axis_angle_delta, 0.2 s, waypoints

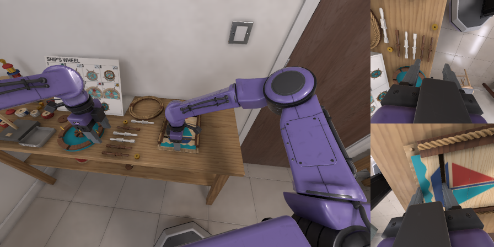R 503 -69 22, 0 0 -100, 94 -33 0, 50. L 503 213 183, 0 0 -100, -94 33 0, 59. Base. Camera 126 -17 593, 65 -15 -75, -22 -98 0

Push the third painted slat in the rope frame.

right position: 0.1 0.0 0.0; gripper: 6.4
left position: 0.0 0.0 0.0
base: 0.0 0.0 0.0
